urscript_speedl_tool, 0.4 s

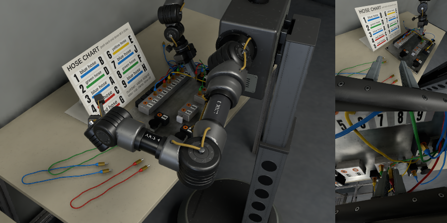R 131 1112 1494, 44 87 -23, 47 0 88, 13. L -163 904 977, 1 50 87, 100 0 -2, 40. Base. Camera 1232, 1 67 74, 100 -1 0

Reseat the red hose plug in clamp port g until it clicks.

speedl(in_tool([-0.089, 0.008, 0.034, 0.00, 0.00, 0.00]), a=5) # right
rq_move(254) # right
speedl(in_tool([0.000, 0.000, 0.000, 0.00, 0.00, 0.00]), a=5) # left
rq_move(161) # left
set_base([0.000, 0.000, 0.000])
